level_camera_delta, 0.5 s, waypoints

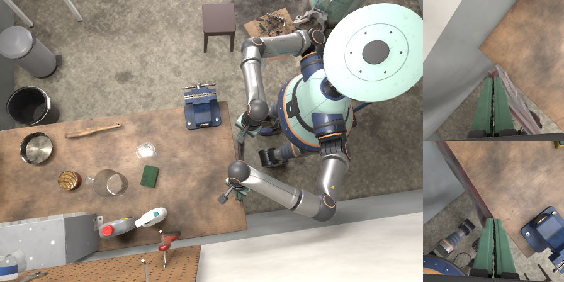R 119 1095 221, -16 96 -21, -81 0 59, 2. L 111 1088 4, 9 95 -31, -80 26 54, 2. Camera 1353, 1 98 19, 100 -1 0

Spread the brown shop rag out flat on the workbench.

R428592499507505495499 L427589498510504501498
